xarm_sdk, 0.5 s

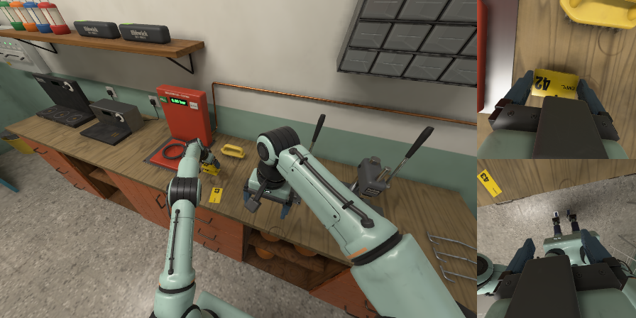R 292 56 313, 0 0 -100, 0 -100 0, 94. L 594 434 53, 43 -1 -90, -2 -100 0, 89. Camera 31 31 746, 66 27 -70, 38 -93 0
right.set_servo_cartesian([292.0, 55.8, 313.2, 179.9, -0.1, 0.0])
right.set_gripper_position(850)
left.set_servo_cartesian([594.2, 433.6, 52.7, -179.9, -25.4, -1.4])
left.set_gripper_position(803)

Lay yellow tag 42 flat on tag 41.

right.set_servo_cartesian([292.3, 55.9, 313.0, 180.0, -0.1, 0.0])
left.set_servo_cartesian([596.7, 429.5, 27.4, -179.8, -25.2, -1.3])
left.set_gripper_position(678)
